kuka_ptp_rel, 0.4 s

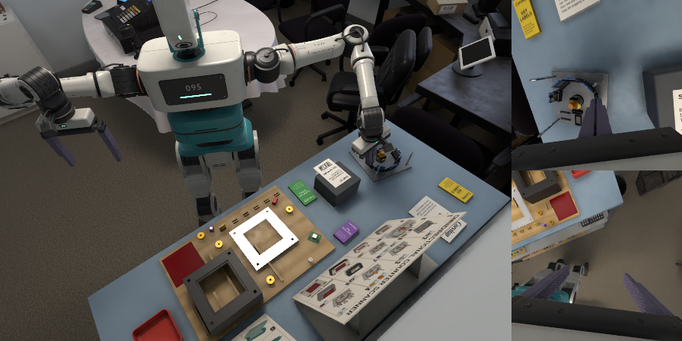R joints 124 68 -89 119 -62 112 -124, 329 -304 306, 0 0 -100, -1 -100 0, 128. L joints 68 104 -86 109 -104 81 -145, 252 598 48, -13 23 -96, 43 -86 -27, 2. Torso joints 396. Base. Camera 947 166 930, -63 0 -78, 9 99 -7

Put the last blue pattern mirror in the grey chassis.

R: PTP_REL {A1 0.01, A2 0.10, A3 0.01, A4 0.04, A5 0.00, A6 0.01, A7 -0.05}
L: PTP_REL {A1 0.02, A2 0.05, A3 0.02, A4 0.10, A5 -0.01, A6 0.04, A7 0.04}
L: GRIP(12.9)
